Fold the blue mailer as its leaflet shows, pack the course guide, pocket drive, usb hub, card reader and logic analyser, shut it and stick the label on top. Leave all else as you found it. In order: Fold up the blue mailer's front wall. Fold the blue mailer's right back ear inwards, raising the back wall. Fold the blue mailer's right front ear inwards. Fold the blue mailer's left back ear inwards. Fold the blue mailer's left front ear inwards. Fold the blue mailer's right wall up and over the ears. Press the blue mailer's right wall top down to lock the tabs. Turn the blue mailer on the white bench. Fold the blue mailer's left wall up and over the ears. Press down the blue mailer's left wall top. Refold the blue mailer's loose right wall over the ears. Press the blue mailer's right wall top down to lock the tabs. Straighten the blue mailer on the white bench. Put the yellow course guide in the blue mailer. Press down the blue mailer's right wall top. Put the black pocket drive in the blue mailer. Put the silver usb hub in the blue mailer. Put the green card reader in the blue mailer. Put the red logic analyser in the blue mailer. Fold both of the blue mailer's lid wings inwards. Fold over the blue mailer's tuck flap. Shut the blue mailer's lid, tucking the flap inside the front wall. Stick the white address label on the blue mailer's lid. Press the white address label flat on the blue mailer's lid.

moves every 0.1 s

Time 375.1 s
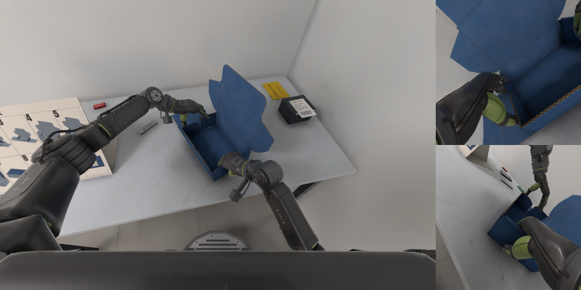C554 R506647323488599512433483572004t513540624i520559625m505557625r487555621l472554609e564627239 L473637379516598508411518457074t516497624i522391623m504424626r487410622l472408608e409582301 E500555

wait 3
L500498499
Rt504536481r501495497l502498499
hold
hold
L502495497
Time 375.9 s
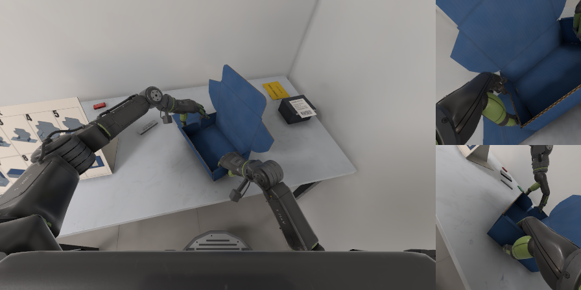C554 R506647323488599512433483572003t513540625i520559625m505557625r487555621l473554609e564627238 L473637379516598508411518457073t516497624i521393624m504424626r487410622l472408608e409582301 E500555

L503490495
L502485495e493491501
L500482496
Rt505536481r500496498l501498499 L499481497
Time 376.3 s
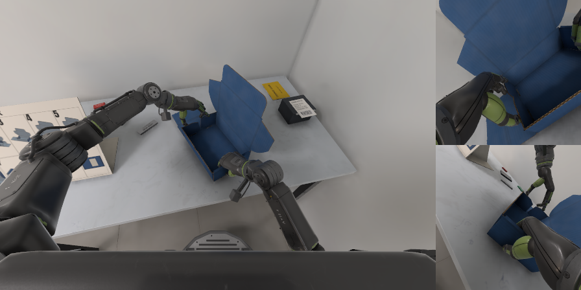C554 R506647323488598512433483572003t513540625i520559625m505557625r487555621l473554609e564627239 L473630377516598508411518457073t516497624i521393624m504424626r487410622l472408608e406579301 E500555

L497480498
L484473500
L473469502
L479478501
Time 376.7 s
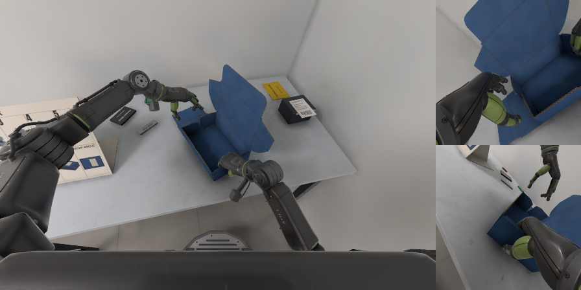C554 R506647323488599512433483572003t514540625i520559625m505557625r487555621l472554609e564627239 L466620378516598508411518457073t516497624i521393624m504424626r487410622l472408608e401575300 E500555

L493491500
hold
hold
hold
hold
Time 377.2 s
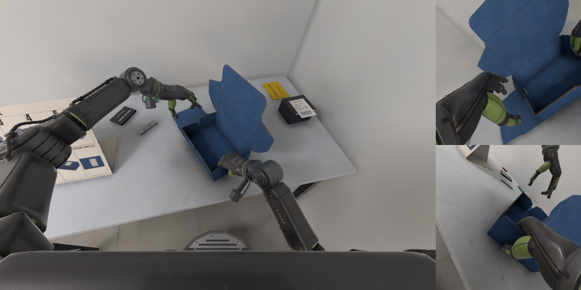C554 R506647323488599512433483572003t514540625i520559625m505557625r487555621l472554609e564627239 L465619378516598508411518457073t516497624i521393624m504424626r487410622l472408608e401574300 E500555

R504500499 L497500488501499498500
R508499500 L494501477502499496500
R512499501 L492501471503499496500
R513499502 L493499472503499496500e475501476
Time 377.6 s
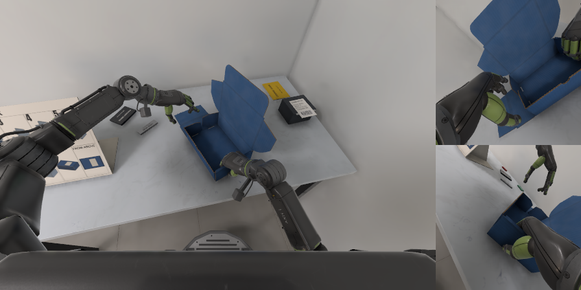C554 R508647323488599512433483572004t514540625i520559625m505557625r487555620l473554609e566626239 L463620370520597511413523457073t516497624i521393624m504424626r487410622l472408608e393576293 E500555

R515499504500497501500 L492499472502499495500
R517499505501494500500e514497508 L492500472502499495500
R518499505501492500500t506536481i499474487r501497499l500498499e511498507 L493501473502499495500
R518499505501491500500 L493501473502499495500
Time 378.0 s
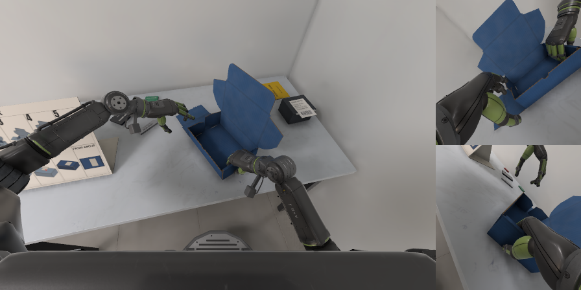C554 R515647326487599511428483567004t514540625i521559625m505557625r487555620l473553608e571625241 L460620359527595515415530456073t516497624i521393624m504424626r487410622l472408608e383576282 E500555

R519500505500490500500 L493501472502499496500
R520500505500489500500 L494500472502499496500
R521500505500488501500 L494500473502499495500
R521500505500488501500 L493501473502499495500
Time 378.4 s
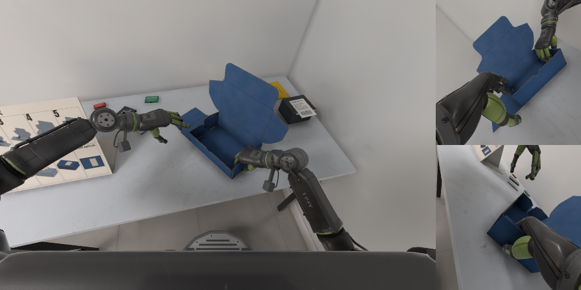C554 R523647328486599509418483554003t515540625i522559625m505557625r487555621l472553608e580622247 L457620348533593518418537456073t516497624i521393624m504424626r487410622l472408608e376575271 E500555

R522500505500488500500 L493501473503499496500
R522500505501487500500e523487515 L493503474503499496500
R522500505501486501500 L492506476502499495500
R523499505500486501500 L491509477502499495500
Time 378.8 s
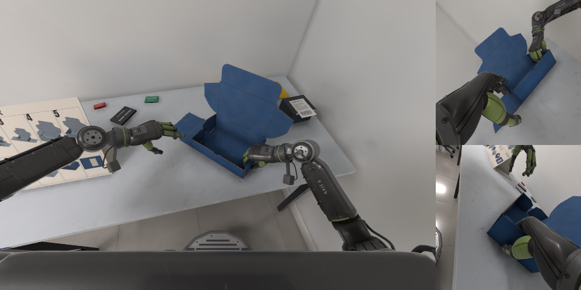C554 R532647331484599506409483537003t515540625i522559625m505557625r487555621l472553608e589617253 L453622337538590523422545456073t516497624i521393624m504424626r487410622l472408608e371573260 E500555

R523500506500486500500 L491510476503499495500
R521500507500486500500 L490510475503499495500
R521500506500486500500 L490510476502499495500
R522500506500485500500t504536481i498475488l502498500 L490510477503499495500
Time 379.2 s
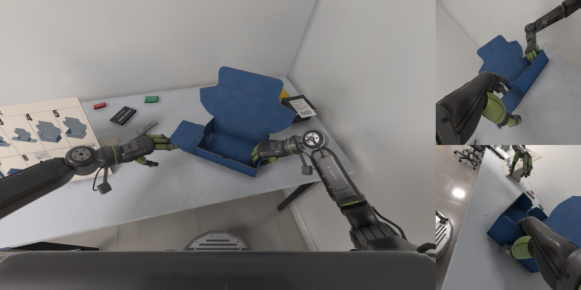C554 R541647333483599502403483518003t515540625i522559625m505557625r487555621l472553608e593613261 L449626328544585527427552456073t516497624i521393624m504424626r487410622l472408608e369574248 E500555

R522500506500485500500 L491510476503499495500
R521500506500486501500 L492510476503499495500e502510470
R521499506500487501500i499474487m500490495 L492511476502499495500e506514467
R520500506500487500500 L491512475502499495500
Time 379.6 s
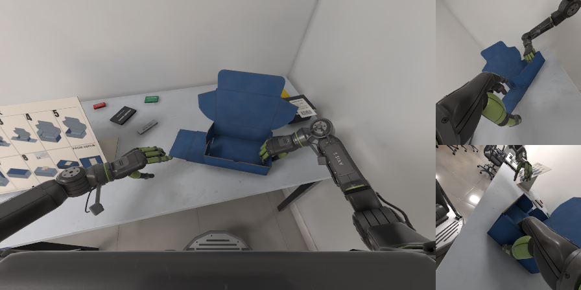C554 R550646336483598499402483497003t515540625i520559625m505557625r487555621l473553609e595608269 L445630318550580531432559458073t516497624i521393624m504424626r487410622l472408608e370578235 E500555

R519500505500487500500 L490512475503499496500e512517463
R517500505500488500500 L491511477503499496500
R517500504500489500500 L494506485e510512478
R515500504500489500500l500499499
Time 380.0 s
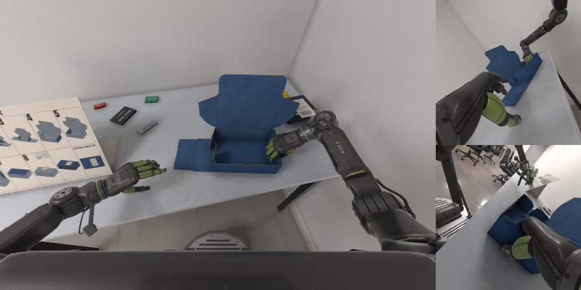C554 R557647339483599496404483479003t515540625i520559625m504557625r487554621l473553609e595604276 L442635310554576535436565459073t516497624i521393624m504424626r487410622l472408608e375584222 E500555

R514500504500490500500 L501500499
R513499504500490500500
R512500503500492500500
R510500503500493500500
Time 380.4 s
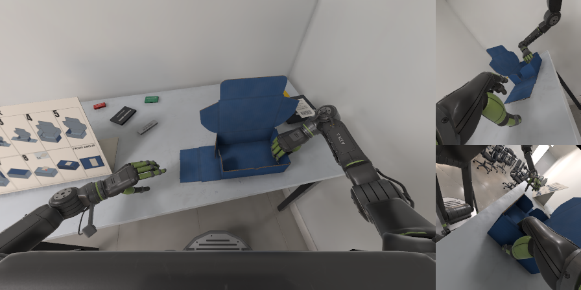C554 R562647340484599493408483465003t515540625i520559625m504557625r487554621l473553608e594600282 L442635309554576535436564459073t516497624i521393624m504424626r487410622l472408608e375584221 E500555

R506500501
hold
hold
Lt501493500i500501501m500492500r500492500l500494497
Lt503477500m500484501r500489500l500487494
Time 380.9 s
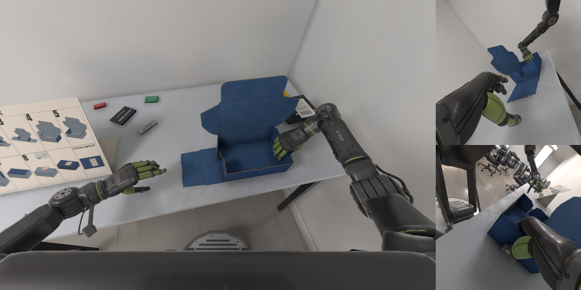C554 R564647341485599493409483462003t515540625i520559625m504557625r487554621l473553608e594598284 L442635309554576535436564459073t516496624i521393624m504422626r487408622l472407608e375584221 E500555

Lt502474501m501482501r500490500
R501500499 Lt502477500m500482500r500492500
Lt501485500m500485499r500493500
hold
